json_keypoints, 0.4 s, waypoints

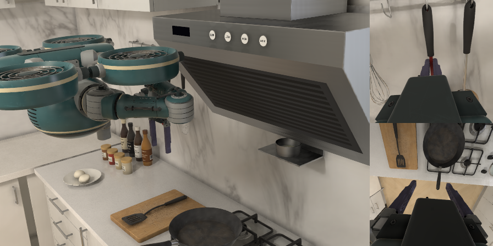R 239 -161 440, 0 0 -100, 0 -100 0, 80. L 603 352 488, 99 0 16, 0 -100 0, 8. Camera -482 -1370 1000, 53 78 -32, 81 -58 -5
{"right": {"points": [238.6, -161.1, 560.0, 238.6, -111.1, 440.0, 238.6, -211.1, 440.0]}, "left": {"points": [484.2, 352.1, 469.6, 602.6, 337.6, 488.4, 602.8, 365.5, 488.4]}}

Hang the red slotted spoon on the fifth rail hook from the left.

{"right": {"points": [238.8, -161.1, 559.0, 238.8, -111.1, 439.0, 238.8, -211.1, 439.0]}, "left": {"points": [495.8, 350.6, 459.7, 613.0, 340.4, 485.5, 612.9, 361.4, 485.5]}}
